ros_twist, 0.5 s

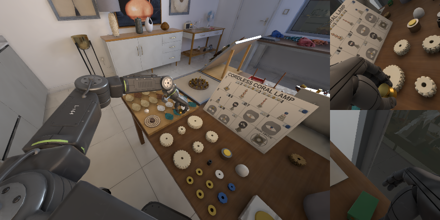R 479 -702 811, 28 -8 -96, -28 -96 0, 69, tips 13 -2 104, 20 80 106, 6 80 106, -8 34 55, -18 33 50. L 589 104 865, 0 1 -100, -28 96 1, 14, tips 12 -24 104, 20 -51 105, 5 -50 105, -9 -36 47, -18 -35 43. Base. Camera 131 28 1316, 67 26 -69, 35 -94 0

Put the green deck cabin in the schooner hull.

right_twist: {linear: {x: 0.041, y: -0.007, z: -0.073}, angular: {x: 0.02, y: 0.01, z: 0.00}}
right_gripper: {position: 0.069}
right_thumb: {thumb_x: 0.000, thumb_y: 0.000, thumb_z: 0.000}
right_index: {index_x: 0.000, index_y: 0.000, index_z: 0.000}
right_middle: {middle_x: 0.000, middle_y: 0.000, middle_z: 0.000}
right_ring: {ring_x: 0.000, ring_y: 0.000, ring_z: 0.000}
right_little: {little_x: 0.000, little_y: 0.000, little_z: 0.000}
left_twist: {linear: {x: 0.000, y: 0.000, z: 0.000}, angular: {x: 0.00, y: 0.00, z: 0.00}}
left_gripper: {position: 0.000}
left_thumb: {thumb_x: 0.000, thumb_y: 0.000, thumb_z: 0.000}
left_index: {index_x: 0.000, index_y: 0.000, index_z: 0.000}
left_middle: {middle_x: 0.000, middle_y: 0.000, middle_z: 0.000}
left_ring: {ring_x: 0.000, ring_y: 0.000, ring_z: 0.000}
left_little: {little_x: 0.000, little_y: 0.000, little_z: 0.000}
cmd_vel: {linear: {x: 0.000, y: 0.000}, angular: {z: 0.000}}
